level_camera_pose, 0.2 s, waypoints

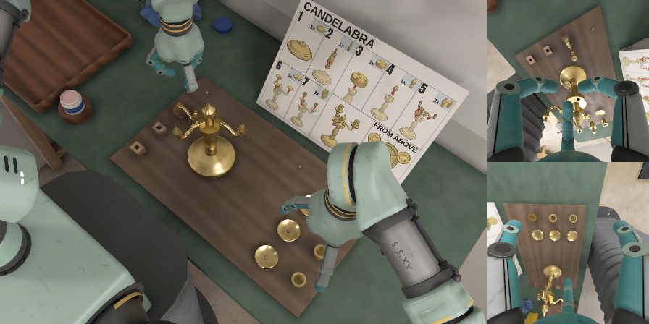R 159 740 253, 0 100 0, -93 0 -36, 142, tips 0 -82 147, 70 41 146, -71 41 147. L -104 782 620, -1 100 0, 59 0 81, 34, tips 0 25 132, 22 -12 132, -22 -13 133. Base. Camera 1011, 3 88 47, 100 -3 0
R540685313500600500407500464142t500500500i500500500m500500500 L474695405499600500559500581034t500500500i500500500m500500500 B500500500

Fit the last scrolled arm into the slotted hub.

R539685313 L478712407500600500526500596034t500500499
